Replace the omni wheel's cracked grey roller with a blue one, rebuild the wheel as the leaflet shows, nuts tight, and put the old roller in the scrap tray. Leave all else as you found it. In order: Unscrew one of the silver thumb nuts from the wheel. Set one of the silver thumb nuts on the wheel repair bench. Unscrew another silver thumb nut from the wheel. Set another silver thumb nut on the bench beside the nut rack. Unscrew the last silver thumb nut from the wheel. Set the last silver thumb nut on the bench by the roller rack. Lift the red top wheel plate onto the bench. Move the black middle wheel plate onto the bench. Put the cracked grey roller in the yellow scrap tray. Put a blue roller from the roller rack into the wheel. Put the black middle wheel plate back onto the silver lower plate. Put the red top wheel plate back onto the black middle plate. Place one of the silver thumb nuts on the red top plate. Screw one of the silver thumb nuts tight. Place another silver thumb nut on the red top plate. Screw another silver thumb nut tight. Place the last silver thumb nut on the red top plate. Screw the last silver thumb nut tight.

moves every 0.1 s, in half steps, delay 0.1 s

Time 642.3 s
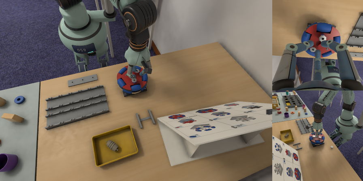C560 R505614344500600499400500502027t500478646i518510646m482511646e449515397

R529498561502398500500
R529502561502398500500
R528506561502398500500
R529508561502398500500
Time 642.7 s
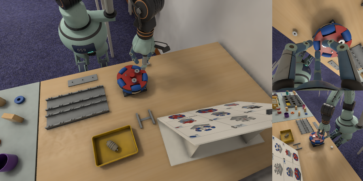C560 R512614359500600500433500426030t500477646i520511647m480511647e451511405

R529510557502398500500
R527514557502396500500
R526520553501398498500
R525526551501398498500
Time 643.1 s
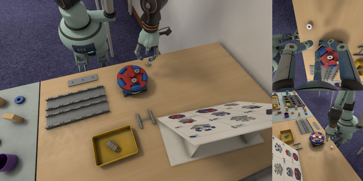C560 R518616370500600500494500400030t500477646i520512647m480511647e453511407

R522536546502398500500
R518546539502400500500
R512560524500422500500
R504566509500448500500
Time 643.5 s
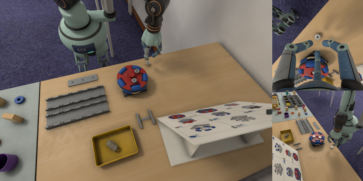C560 R522625379500600500563500422030t500477646i520512647m480511647e457512409

R499544504502472500500
R498514500
hold
hold
